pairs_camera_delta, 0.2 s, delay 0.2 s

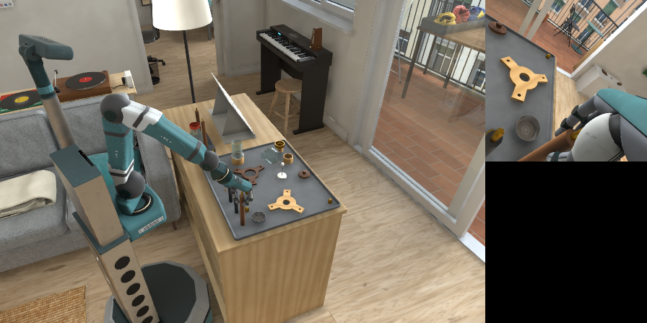R 0 157 1339, 3 79 61, 99 4 -11, 14, tips 15 28 125, 21 61 125, 4 53 126. Base. Camera 1094, -4 -79 -62

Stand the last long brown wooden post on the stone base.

position x=-1 y=-8 z=-6 rotation rx=-0.1 ry=+0.0 rz=+0.0 grip=-14 thumb thumb_x=+1 thumb_y=+13 thumb_z=-3 index index_x=-1 index_y=-8 index_z=-2 middle middle_x=+0 middle_y=-2 middle_z=-2 | base forward=+0 left=+0 turn_left=+0.0
